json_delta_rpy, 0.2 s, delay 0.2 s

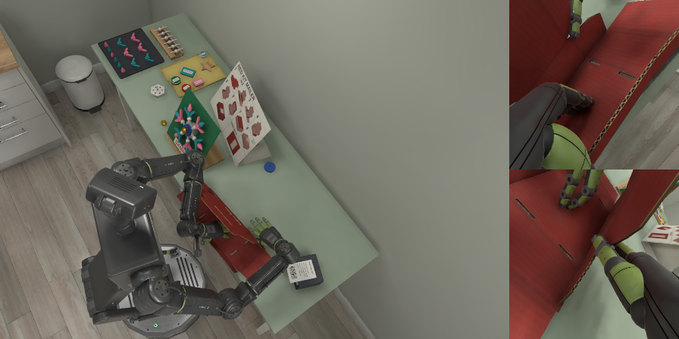R 531 -107 883, 19 15 -97, -41 91 6, 27, tips 57 103 74, 34 138 102, 4 154 102, -18 145 97, -40 123 85. L 319 -19 865, 2 0 -100, -100 9 -2, 96, tips 16 8 123, 21 -105 125, 4 -108 125, -12 -107 122, -28 -103 103. Base. Camera 160 -472 2444, 25 40 -88, 92 -37 10

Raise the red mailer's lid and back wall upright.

{"right": {"position": {"x": 14.2, "y": -8.7, "z": -0.2}, "grip": 0.30, "index": {"index_x": -0.9, "index_y": 0.4, "index_z": -0.5}}, "left": {"thumb": {"thumb_x": -0.4, "thumb_y": 0.9, "thumb_z": -0.3}, "middle": {"middle_x": -1.0, "middle_y": 0.7, "middle_z": -0.2}}}
